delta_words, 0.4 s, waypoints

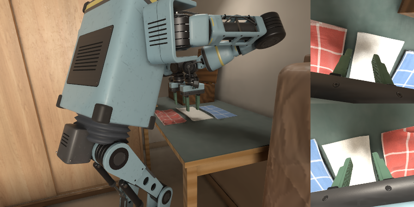R 177 235 801, 3 100 1, -97 3 -24, 42. L 136 239 960, 3 100 1, 97 -4 24, 42. Base. Camera 1073, -1 24 97, 100 6 0

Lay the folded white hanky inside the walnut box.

R left 4 down 42 near 2 tipaway 0 L left 1 down 40 near 3 tipaway 0 B500500500
